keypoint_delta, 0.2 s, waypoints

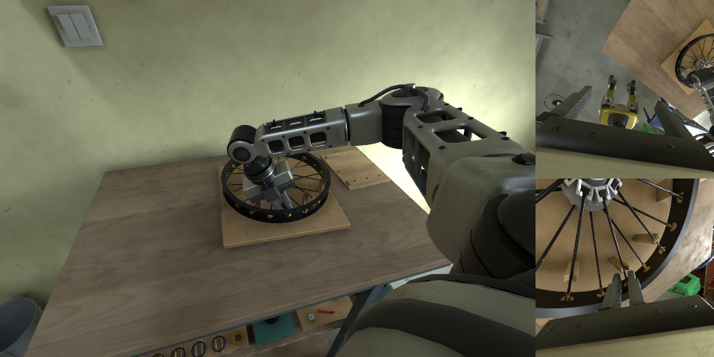R 44 431 413, 43 90 3, 89 -43 11, 12. L -265 -1 163, 0 100 0, 77 0 64, 110. Base. Head -39 39. Camera 508, 0 63 78, 100 0 0

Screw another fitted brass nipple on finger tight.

R489505498534484503510491500 L501500500 B500500500 E501500
